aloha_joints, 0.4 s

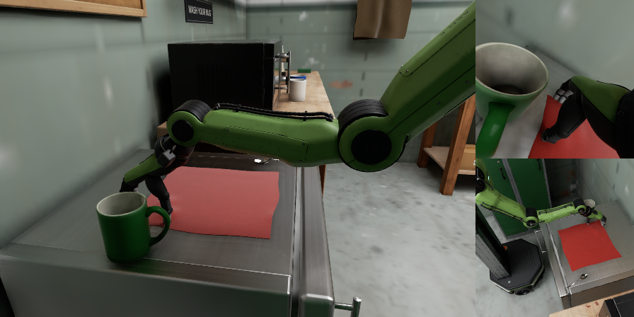R joints 34 6 62 -60 8, 675 -223 15, 1 0 -100, 99 -17 1, 72, tips 15 3 125, 21 90 125, 4 90 125, -13 91 122. Torso joints 775. Camera 389 282 354, 18 -91 -37, -98 -19 -2
[0.597, 0.102, 1.089, -1.042, 0.143, 0.75, 0.015, 0.003, 0.125, 0.021, 0.090, 0.125, 0.004, 0.090, 0.125, -0.013, 0.091, 0.122, 0.775]

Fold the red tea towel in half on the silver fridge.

[0.595, 0.103, 1.094, -1.045, 0.143, 0.75, 0.015, 0.003, 0.124, 0.021, 0.090, 0.125, 0.004, 0.090, 0.126, -0.012, 0.091, 0.122, 0.775]
